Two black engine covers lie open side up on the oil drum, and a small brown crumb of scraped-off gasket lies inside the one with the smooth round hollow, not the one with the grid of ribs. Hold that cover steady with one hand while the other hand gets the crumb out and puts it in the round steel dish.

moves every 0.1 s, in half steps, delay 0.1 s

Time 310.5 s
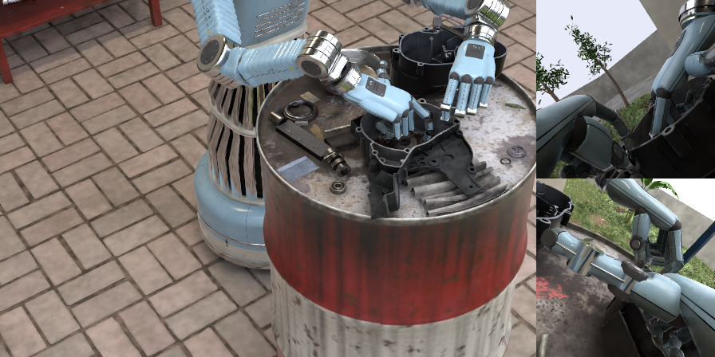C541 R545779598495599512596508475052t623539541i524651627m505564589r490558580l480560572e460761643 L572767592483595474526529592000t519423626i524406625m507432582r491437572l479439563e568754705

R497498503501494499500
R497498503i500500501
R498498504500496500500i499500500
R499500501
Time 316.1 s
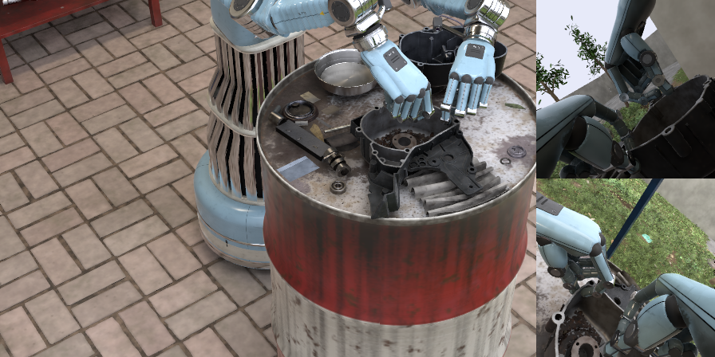C541 R548758585485596522571526434000t525570628i522585620m506563569r491558563l479558556e479733647 L572767592483595474526529592000t519423626i524406625m507432582r491437572l479439563e568754705

Rt500503500
Rt500503500
hold
hold
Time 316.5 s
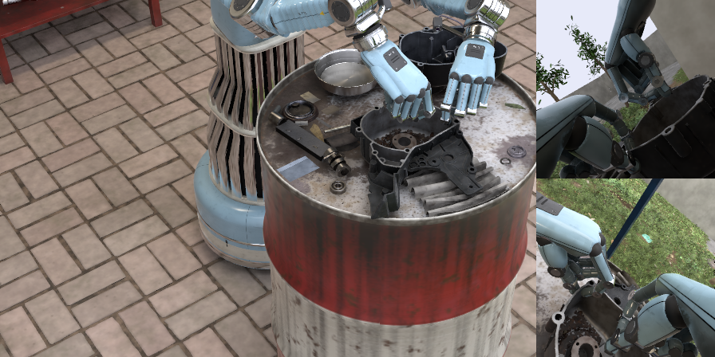C541 R548758585485596522571526434000t525572628i523586620m506563569r491558563l479558556e479733647 L572767592483595474526529592000t519423626i524406625m507432582r491437572l479439563e568754705

Ri502507504
Rt499499500i501507504
Rt499495500i501506504
Rt499494500i500504503
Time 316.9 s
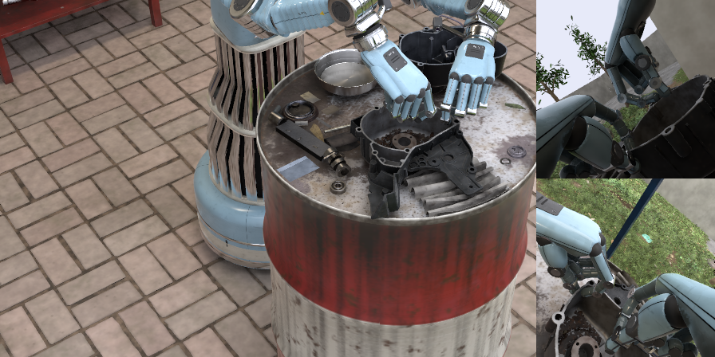C541 R548758585485596522571526434000t525570628i524593624m506563569r491558563l479558556e479733648 L572767592483595474526529592000t519423626i524406625m507432582r491437572l479439563e568754705

hold
hold
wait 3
Rt496500501i500497499
hold
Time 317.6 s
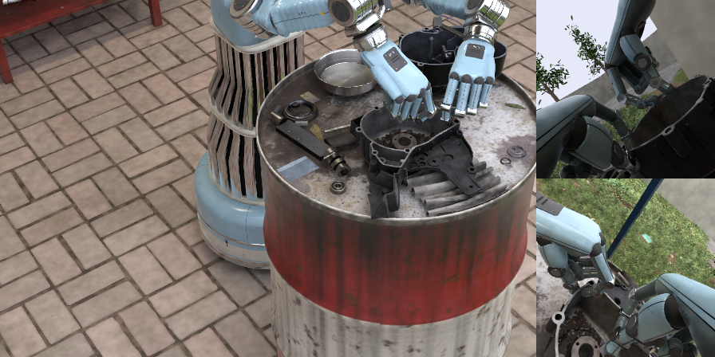C541 R548758585485596522571526434000t524567628i524594626m506563569r491558563l479558556e479733648 L572767592483595474526529592000t519423626i524406625m507432582r491437572l479439563e568754705

hold
Rt498501500i500499499
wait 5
Rt506503499i500503502
hold
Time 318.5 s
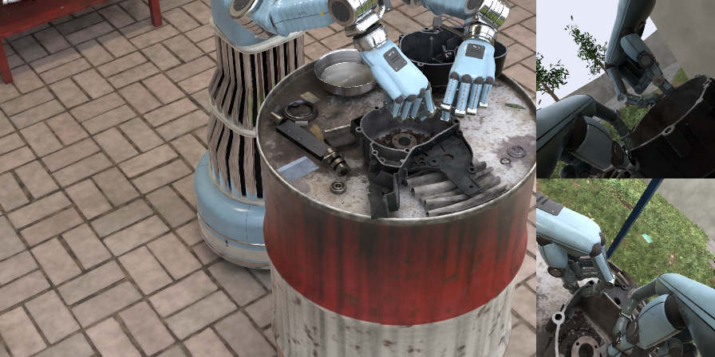C541 R548758585485596522571526434000t522569629i524592625m506563569r491558563l479558556e479733647 L572767592483595474526529592000t519423626i524406625m507432582r491437572l479439563e568754705

Rt505503499
Rt502503499
hold
hold
hold
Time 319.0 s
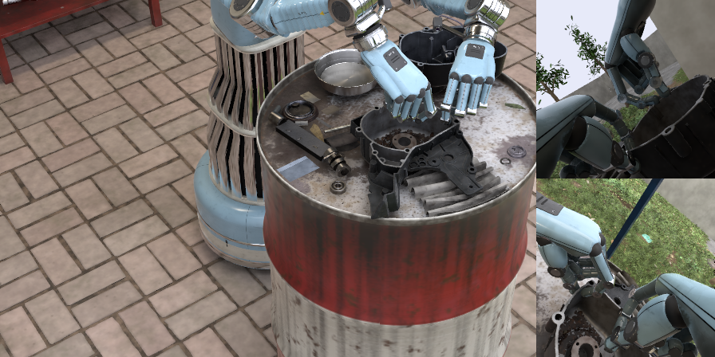C541 R548758585485596522571526434000t527574627i524595626m506563569r491558563l479558556e479733647 L572767592483595474526529592000t519423626i524406625m507432582r491437572l479439563e568754705

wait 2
R503502503500506494500
R505504506501510486500
R504506507502512482500e460536482
R505506509504512483500
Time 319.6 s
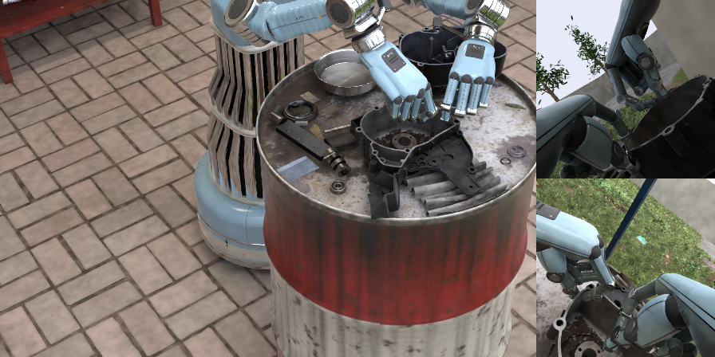C541 R549759586494597523568521430000t527574627i524595626m506563569r491558563l479558556e474739645 L572767592483595475526529592000t519423626i524406625m507432582r491437572l479439563e568754705

R507506510504512483500
R507508510504512480500
R505508509504514480500
R505508509504514483500
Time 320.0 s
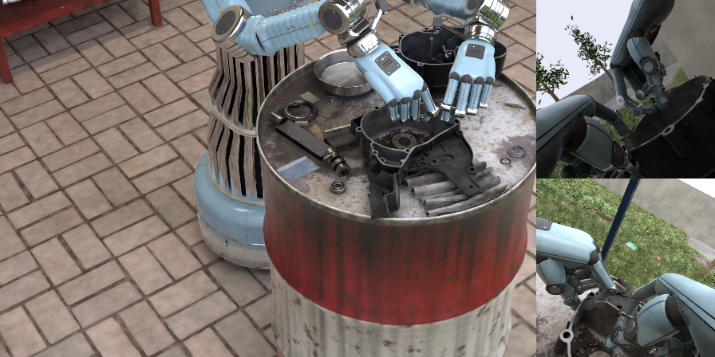C541 R551761588510596525563513424000t527574627i524595626m506563569r491558563l479558556e468747643 L572767592483595474526529592000t519423626i524406625m507432582r491437572l479439563e568754705

R507508510504512483500
R508516512504510483500
R511532515501506489500
R513548518
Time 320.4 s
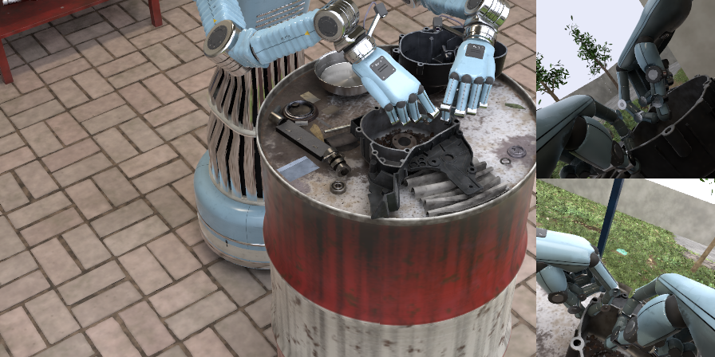C541 R554765590522594525559508419000t527574627i524595626m506563569r491558563l479558556e463755643 L571767592483595474526529592000t519423626i524406625m507432582r491437572l479439563e568754705

R513556521501500499500
R512554519
R511542515
R511530509
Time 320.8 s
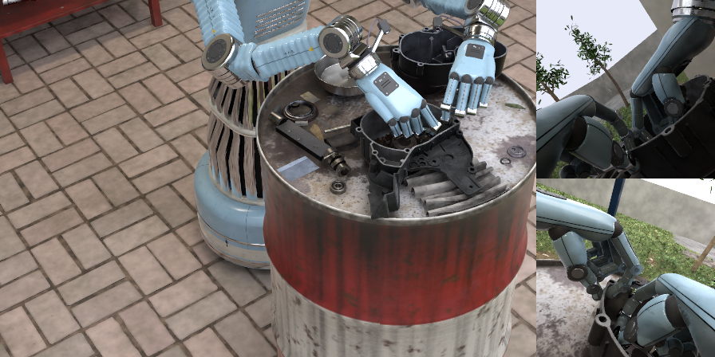C541 R557776594523594526558508419000t527574627i524595626m506563569r491558563l479558556e462762644 L572767592483595475526529592000t519423626i524406625m507432582r491437572l479439563e568754705

R507516505
hold
hold
R499500501496502498500
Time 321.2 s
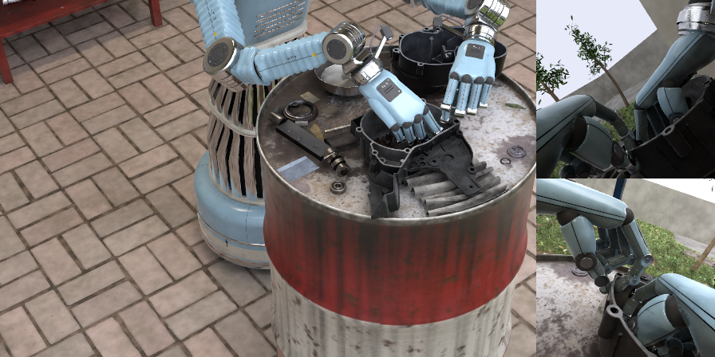C541 R558779595523594526559508419000t527574627i524595626m506563569r491558563l479558556e463763644 L571767592483595474526529592000t519423626i524406625m507432582r491437572l479439563e568754705

R498502504494502497500
R498502504496502498500
Rt500499500
Rt500498500
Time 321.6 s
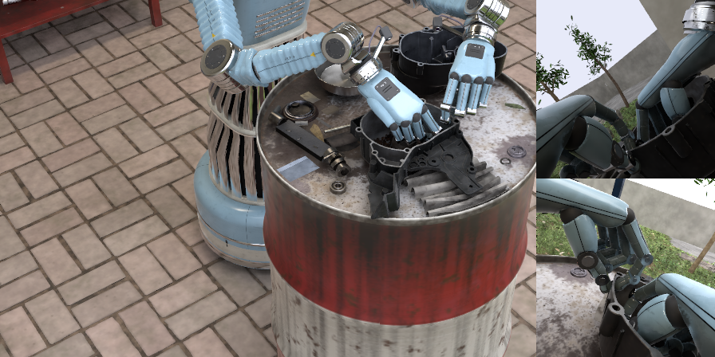C541 R557779595525594523557505418000t527574627i524595626m506563569r491558563l479558556e461765644 L571767592483595474526529592000t519423626i524406625m507432582r491437572l479439563e568754705

Rt500497500
R500500500t500496501
R496492498504506504500
R493486498510514508500
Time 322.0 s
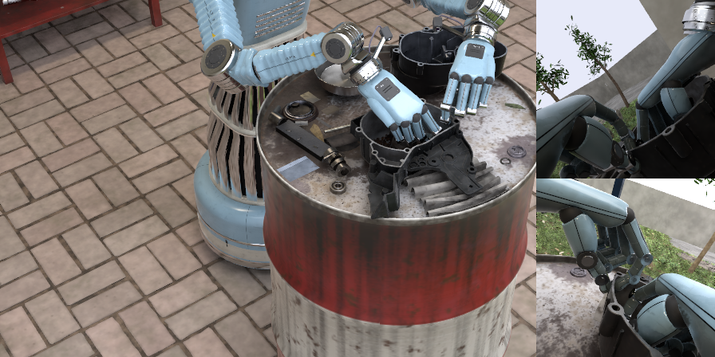C541 R557778594524594524556507417000t527571628i524595626m506563569r491558563l479558556e462764644 L572767592483595474526529592000t519423626i524406625m507432582r491437572l479439563e568754705

R496486498511520509500t500500501
R499494499509524510500t500503500
R500498500511524512500t500503499
R500498500512524511500
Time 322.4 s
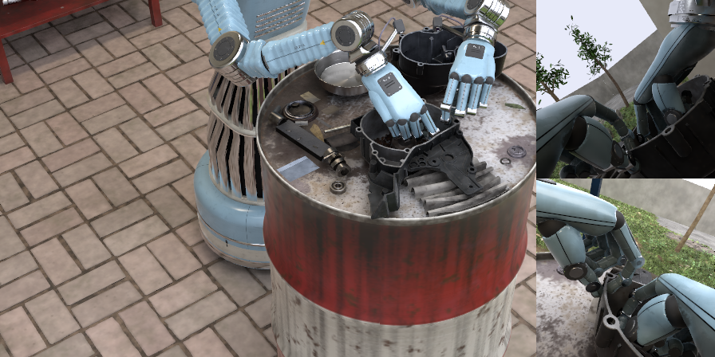C541 R556777594521593529538519410000t527573628i524595626m506563569r491558563l479558556e468759644 L572767592483595474526529592000t519423626i524406625m507432582r491437572l479439563e568754705

R500498500511524509500
R501498501509522510500
R500498500509520510500
R500500500507516507500
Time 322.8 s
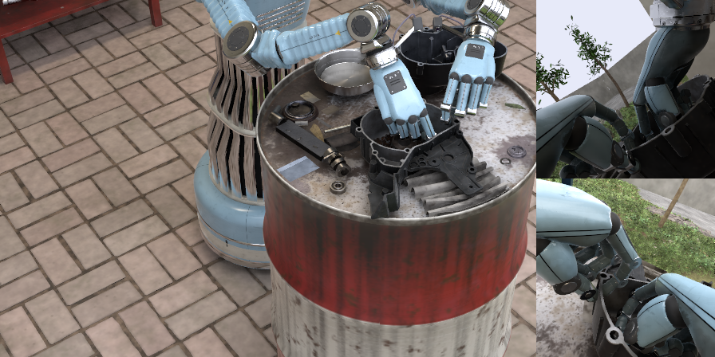C541 R556777594519593533523528407000t527573627i524595626m506563569r491558563l479558556e475754646 L572767592483595474526529592000t519423626i524406625m507432582r491437572l479439563e568754705

R500500500
R501498501501502501500
R499498501
hold
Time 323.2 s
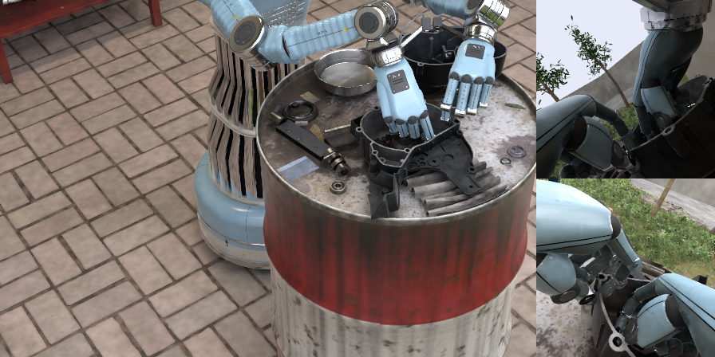C541 R557777594519592534519530407000t527573627i524595626m506563569r491558563l479558556e477753647 L572767592483595474526529592000t519423626i524406625m507432582r491437572l479439563e568754705

Rt493501500
hold
hold
hold
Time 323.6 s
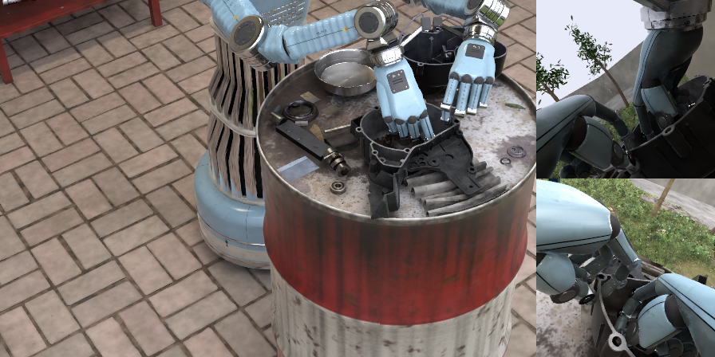C541 R556777594519592533519530407000t521574627i524593625m506563569r491558563l479558556e477753646 L572767592483595474526529592000t519423626i524406625m507432582r491437572l479439563e568754705

hold
hold
hold
hold
hold
hold
Ri500497498
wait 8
R504504502500498503500
R508510500498496504500
R507510502498496504500
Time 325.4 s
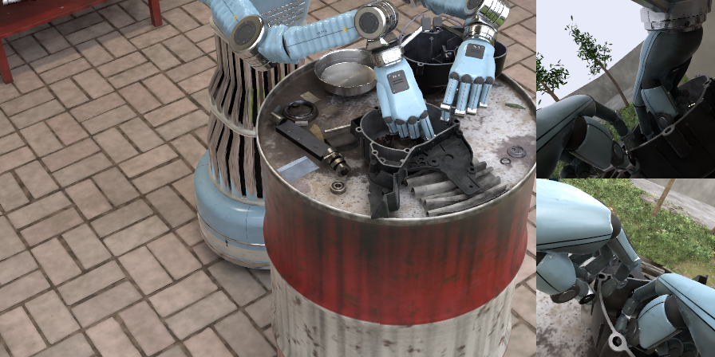C541 R557778594517593534520530407000t521574627i524592624m506563569r491558563l479558556e478752647 L571767592483595474526529592000t519423626i524406625m507432582r491437572l479439563e568754705

R503508503i500501500
hold
Ri500502501
Ri500503501
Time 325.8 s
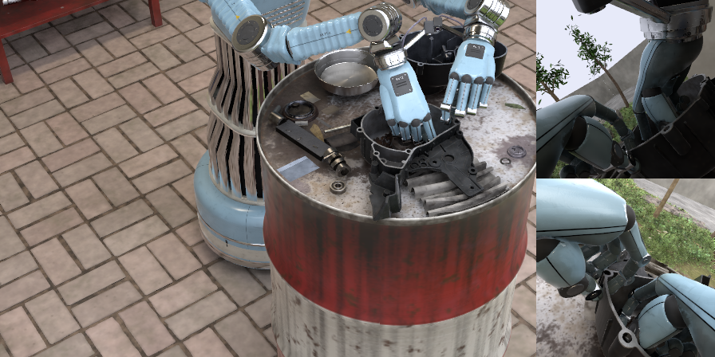C541 R558779595516593533521530407000t521574627i524592624m506563569r491558563l479558556e479753647 L572767592483595474526529592000t519423626i524406625m507432582r491437572l479439563e568754705

Ri501503501
hold
R500500500497502500500i501501500
R501500504493504498500i501500499
